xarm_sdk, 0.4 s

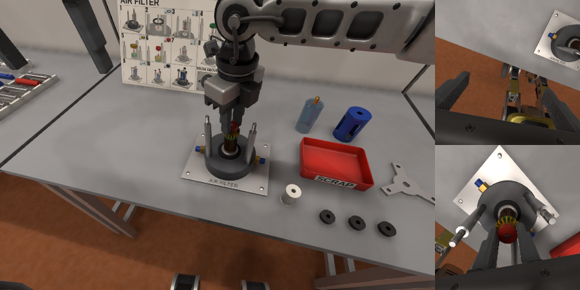R 416 1 139, 0 0 -100, 77 -64 0, 27. L 331 229 314, 0 0 -100, 0 -100 0, 110. Base. Head 5 50. Camera 117 7 423, 64 6 -77, 9 -100 0
right.set_servo_cartesian([416.3, 0.9, 138.9, -180.0, -0.1, 50.1])
right.set_gripper_position(210)
left.set_servo_cartesian([331.3, 229.5, 313.9, 179.9, 0.0, 0.0])
left.set_gripper_position(850)
base.move(0.0, 0.0, 0.0)
head.move(4.9, 50.0)

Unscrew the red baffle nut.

right.set_servo_cartesian([416.4, 0.8, 138.8, -180.0, -0.1, 51.9])
right.set_gripper_position(181)
head.move(4.9, 49.9)
